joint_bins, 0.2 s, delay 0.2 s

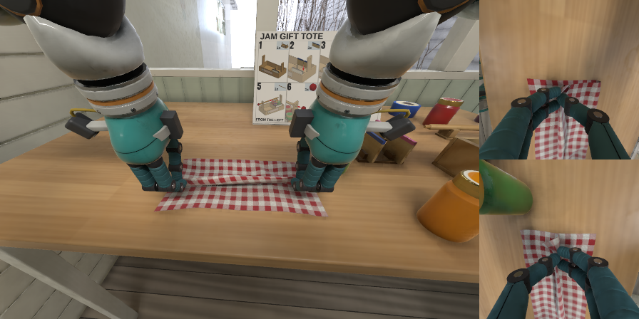R joints 83 47 -83 118 -117 78 90, 413 -83 36, 28 1 -96, -96 -5 -28, 0, tips 0 -7 146, 12 5 147, -12 4 147. L joints 77 55 -80 125 -120 80 93, 395 138 34, 28 2 -96, 96 5 28, 0, tips 0 6 147, 12 -5 147, -12 -5 147. Torso joints 486. Base. Head 5 35. Camera 196 8 221, 82 7 -57, 9 -100 0

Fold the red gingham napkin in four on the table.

127 127 127 130 124 129 131 0 128 128 128 128 128 128 128 128 128 128 127 123 130 122 127 133 0 128 128 128 128 128 128 128 128 128 129 128 128 128 128 128
